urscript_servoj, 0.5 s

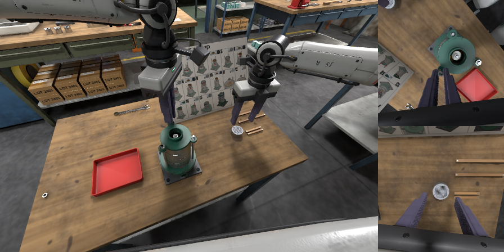R joints 93 49 -98 94 -88 84 -140, 495 -262 94, 0 0 -100, 9 -100 0, 64. L joints 117 11 -108 88 -63 80 137, 444 11 200, 0 0 -100, -92 39 0, 12. Torso joints 347. Base. Head -7 50. Camera 146 -9 511, 63 -8 -77, -12 -99 0
servoj([1.6265, 0.8484, -1.7053, 1.6450, -1.5442, 1.4721, -2.4373]) # right
rq_move(127) # right
servoj([2.0363, 0.1999, -1.8851, 1.5420, -1.0995, 1.3928, 2.3991]) # left
rq_move(230) # left
set_torso([0.347])
set_base([0.000, 0.000, 0.0000])
set_head([-0.1218, 0.8801])

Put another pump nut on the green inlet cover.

servoj([2.0329, 0.2038, -1.8888, 1.5514, -1.1043, 1.3859, 2.4026]) # left
rq_move(236) # left
set_base([0.000, 0.000, 0.0004])
